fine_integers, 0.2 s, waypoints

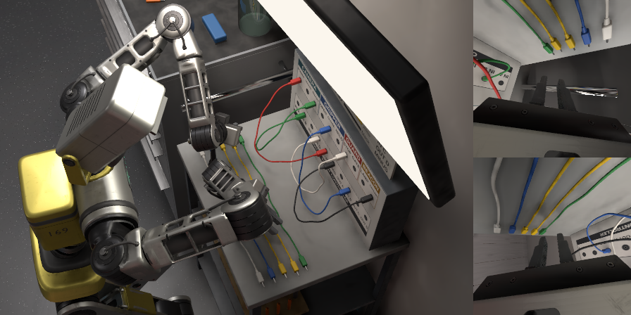R 437 -131 67, 56 -48 -67, 65 76 1, 21. L 408 183 102, 45 59 -67, -79 61 0, 21. Base. Camera 123 -915 1603, 15 54 -83, 96 -28 -1
43713,-13064,6734,8145,21877,-3536,2088,40804,18270,10158,-10455,21085,4580,2087,0,0,0

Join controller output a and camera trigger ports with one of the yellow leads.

44429,-16888,5450,9945,21264,-4455,2140,40866,18087,6842,-12162,20339,5335,2087,13,2,0
